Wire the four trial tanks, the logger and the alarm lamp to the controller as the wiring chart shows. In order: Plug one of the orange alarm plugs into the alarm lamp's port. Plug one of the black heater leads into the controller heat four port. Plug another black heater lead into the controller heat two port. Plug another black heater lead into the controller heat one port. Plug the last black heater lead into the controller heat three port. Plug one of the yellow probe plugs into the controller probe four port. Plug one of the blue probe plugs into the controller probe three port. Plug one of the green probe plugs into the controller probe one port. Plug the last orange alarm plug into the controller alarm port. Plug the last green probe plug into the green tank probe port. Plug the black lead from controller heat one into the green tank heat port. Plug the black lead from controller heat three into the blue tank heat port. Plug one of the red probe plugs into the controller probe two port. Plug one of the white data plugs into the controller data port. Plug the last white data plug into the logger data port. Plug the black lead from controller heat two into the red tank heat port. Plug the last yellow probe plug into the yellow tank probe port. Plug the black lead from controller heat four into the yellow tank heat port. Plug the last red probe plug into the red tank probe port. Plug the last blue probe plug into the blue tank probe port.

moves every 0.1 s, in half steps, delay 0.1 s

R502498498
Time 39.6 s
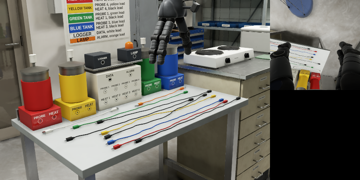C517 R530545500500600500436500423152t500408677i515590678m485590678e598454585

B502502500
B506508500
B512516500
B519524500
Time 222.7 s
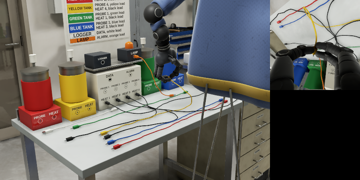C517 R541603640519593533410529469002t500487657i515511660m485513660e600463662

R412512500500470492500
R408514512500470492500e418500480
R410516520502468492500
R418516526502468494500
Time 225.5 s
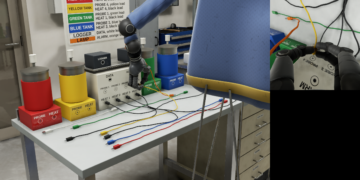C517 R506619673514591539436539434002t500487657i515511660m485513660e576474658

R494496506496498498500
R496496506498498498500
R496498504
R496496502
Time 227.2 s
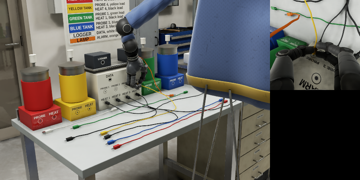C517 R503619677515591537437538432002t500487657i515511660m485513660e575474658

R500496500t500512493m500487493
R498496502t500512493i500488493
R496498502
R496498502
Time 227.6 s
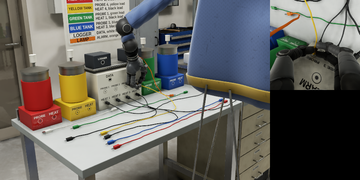C517 R503619677515591537437538432002t500488657i515511660m485513661e575474658

R494496502
R494496504
R494496504
R494496504
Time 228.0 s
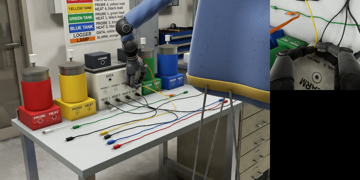C517 R503619677515592537437538432002t500488657i515511660m485513661e574475657

R492496506
hold
R496496502
hold
R496496502
hold
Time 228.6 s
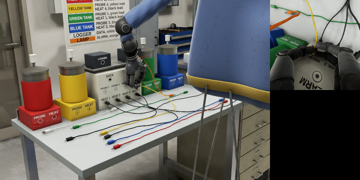C517 R502619678516592537437538432002t500488657i515512660m485513661e574475657

hold
Rt500509495i500490495m500489494
R498496500t500507497i500492496m500491496
Rt500505498i500494497m500493496
R500498498t500504499i500495498m500494497
Rt500503499i500496498m500495497
Rt500502499
Ri500497498m500496498
Rt500501500
R502498498
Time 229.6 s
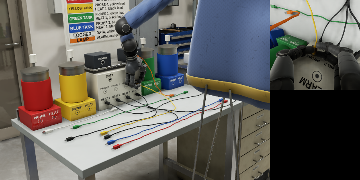C517 R502619678515591537437538433002t500487658i515511661m485513661e574475657

R502498496
R504498494m500497498
Ri500498499
hold
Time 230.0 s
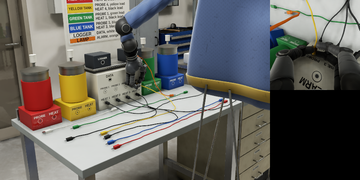C517 R502619678515591537437538433003t500487658i515511661m485513661e574475658

hold
R502498494500500498500t500501500i500499499m500498499
Rt500496500i500504499m500502499
Rt500492501i500509499m500507499
Rt500490501i500510500m500509499
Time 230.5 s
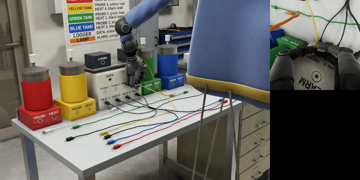C517 R502619678516591537437539433004t500486658i515512660m485513661e574475657

Rt500494500
hold
hold
hold
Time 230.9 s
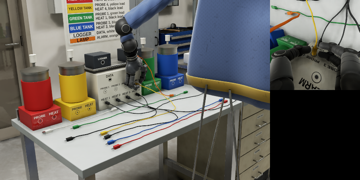C517 R502619677516591537437539433021t500477658i515521660m485521660e574475657

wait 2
R502494496
R504488494
R504482492
R504476488
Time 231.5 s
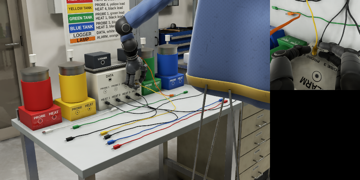C517 R503618677516591537437539432022t500477658i515522660m485522660e574474657

R502476484
R500480482
R496488478498502502500
R487494470494506508500
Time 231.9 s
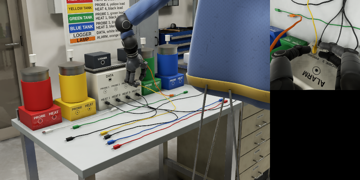C517 R503614674516591537437538433022t500477658i515522660m485522660e575472658

R479500464492508510500e506506502
R471504461492506512500
R465504457492506512500
R465506457492508512500
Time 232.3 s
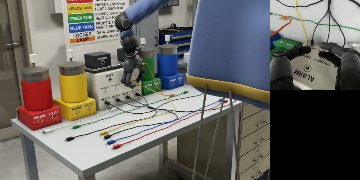C517 R497615667510594532431530434022t500477658i515522660m485522660e576473658

R471508463492508512500
R483510474492506510500
R492512484494504508500e514512504
R498514492
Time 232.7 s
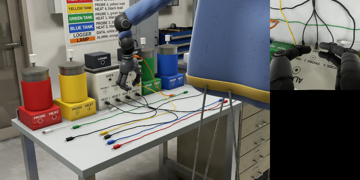C517 R492618660504596526426521436022t500477658i515522660m485522660e577476658

R500520494
R500526496
R502528496
R504528498
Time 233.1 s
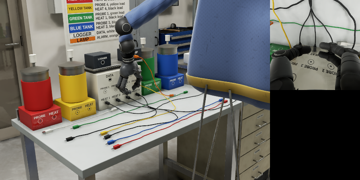C517 R492623659504597525425520437022t500477658i515522660m485522660e576479658

R504522500
R502516498
R502508496
hold
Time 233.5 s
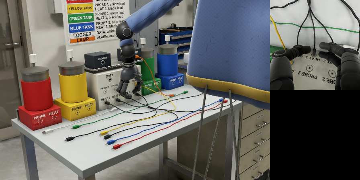C517 R492628660504597525425519437022t500477658i515522660m485522660e576483658

R500498498
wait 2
R500498498t500506500i500495500m500495500
R502502500
R502506500t500506500i500495500m500495500
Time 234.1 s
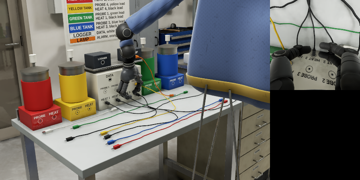C517 R492629660503597525425519437020t500478658i515521660m485521660e576483658

R502508500500500502500i500495500m500495500e500506500
R500508500t500498500i500499500m500500501
R500508502t500502499i500497499m500497499
R502510502t500502500i500498500m500498500
